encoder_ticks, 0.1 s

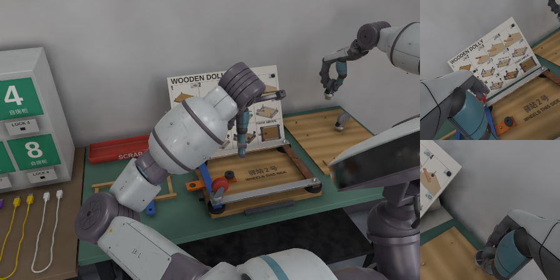R joints 147 47 -112 64 108 -53 -3, 973 -405 183, 0 1 -100, 96 29 0, 21, tips 22 35 153, 29 77 155, 6 77 155. L joints 107 33 -45 122 52 -115 62, 688 85 212, 0 0 -100, -100 0 0, 119, tips 21 14 152, 30 -130 154, 6 -130 154. Torso joints 273. Base. Camera -89 341 771, 80 -19 -57, -25 -97 -3
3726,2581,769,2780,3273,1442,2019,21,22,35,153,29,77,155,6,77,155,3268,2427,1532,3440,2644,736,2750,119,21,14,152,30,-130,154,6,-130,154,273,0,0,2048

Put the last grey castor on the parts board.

3731,2564,732,2764,3213,1464,2148,6,23,63,144,29,58,148,6,67,151,3269,2427,1532,3440,2645,736,2750,119,21,14,152,30,-130,154,6,-130,154,273,0,0,2048
